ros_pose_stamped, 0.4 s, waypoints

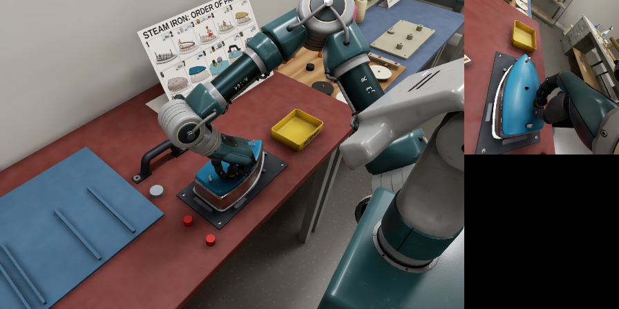R 406 -131 91, 0 0 -100, -58 -82 0, 27, tips 15 27 125, 24 69 125, 6 67 126, -10 40 66, -21 39 60. Base. Camera 113 308 707, 38 -57 -72, -83 -56 0
pose: {position: {x: 0.4065, y: -0.1310, z: 0.0911}, orientation: {x: -0.953, y: 0.304, z: 0.000, w: 0.001}}
gripper: {position: 0.0268}
thumb: {thumb_x: 0.0153, thumb_y: 0.0265, thumb_z: 0.1247}
index: {index_x: 0.0236, index_y: 0.0692, index_z: 0.1253}
middle: {middle_x: 0.0062, middle_y: 0.0675, middle_z: 0.1257}
ring: {ring_x: -0.0099, ring_y: 0.0403, ring_z: 0.0658}
little: {little_x: -0.0213, little_y: 0.0389, little_z: 0.0595}
base: {forward: 0.0000, left: 0.0000, turn_left: 0.000}

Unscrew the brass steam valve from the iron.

pose: {position: {x: 0.4066, y: -0.1310, z: 0.0912}, orientation: {x: -0.953, y: 0.304, z: 0.000, w: 0.001}}
gripper: {position: 0.0167}
thumb: {thumb_x: 0.0153, thumb_y: 0.0282, thumb_z: 0.1238}
index: {index_x: 0.0236, index_y: 0.0613, index_z: 0.1253}
middle: {middle_x: 0.0062, middle_y: 0.0580, middle_z: 0.1247}
ring: {ring_x: -0.0097, ring_y: 0.0404, ring_z: 0.0650}
little: {little_x: -0.0207, little_y: 0.0388, little_z: 0.0590}
